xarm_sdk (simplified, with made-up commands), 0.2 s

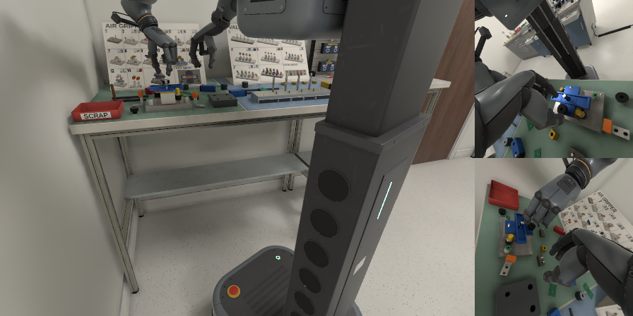R 509 -28 987, 0 1 -100, 88 47 0, 36, tips 17 20 124, 26 73 125, 6 73 125, -13 40 66. L 554 103 971, 0 0 -100, 92 38 0, 22, tips 17 -20 124, 26 -73 125, 6 -44 74, -13 -40 67. Base. Camera -278 454 1104, 68 -55 -48, -63 -78 1
right.set_servo_cartesian([508.5, -28.4, 987.1, 180.0, -0.3, 117.9])
right.set_gripper_position(322)
right.move_thumb(16.7, 20.4, 123.9)
right.move_index(25.9, 73.2, 124.6)
right.move_middle(5.6, 73.5, 124.7)
right.move_ring(-13.1, 39.8, 66.1)
left.set_servo_cartesian([554.0, 103.3, 971.1, -179.7, 0.1, 112.6])
left.set_gripper_position(196)
left.move_thumb(16.9, -19.6, 123.5)
left.move_index(25.9, -72.6, 124.8)
left.move_middle(5.6, -43.7, 74.5)
left.move_ring(-13.1, -40.1, 66.6)
base.move(0.0, 0.0, 0.0)

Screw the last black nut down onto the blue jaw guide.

right.set_servo_cartesian([508.6, -27.9, 987.1, 180.0, -0.3, 117.9])
right.set_gripper_position(324)
right.move_thumb(16.7, 20.6, 123.9)
right.move_index(25.7, 73.3, 124.6)
right.move_middle(5.6, 73.5, 124.9)
right.move_ring(-13.2, 39.8, 65.8)
left.set_servo_cartesian([550.3, 117.0, 970.9, -179.7, 0.1, 126.6])
left.set_gripper_position(198)
left.move_thumb(17.0, -19.6, 123.6)
left.move_index(25.5, -73.1, 124.8)
left.move_middle(5.6, -44.0, 74.3)
left.move_ring(-13.2, -40.1, 66.3)
